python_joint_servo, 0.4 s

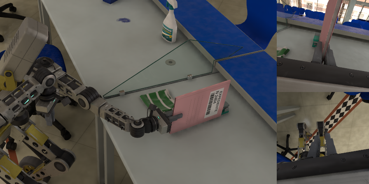R joints 141 39 -96 98 -46 110 -124, 330 -161 241, 0 1 -100, 16 -99 -1, 15. L joints 82 -17 -4 11 -86 -68 -96, 742 211 118, 63 77 -2, 77 -63 -5, 7. Torso joints 137. Camera 1048 -1122 1346, -27 72 -63, 92 38 4
right.servo_j([2.461, 0.688, -1.671, 1.709, -0.795, 1.916, -2.169])
right.gripper.move(0.015)
left.servo_j([1.425, -0.293, -0.077, 0.187, -1.498, -1.188, -1.680])
left.gripper.move(0.007)
torso.move(0.137)

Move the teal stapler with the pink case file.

right.servo_j([2.463, 0.686, -1.670, 1.705, -0.794, 1.919, -2.170])
left.servo_j([1.440, -0.292, -0.081, 0.161, -1.507, -1.234, -1.669])
left.gripper.move(0.000)
torso.move(0.136)
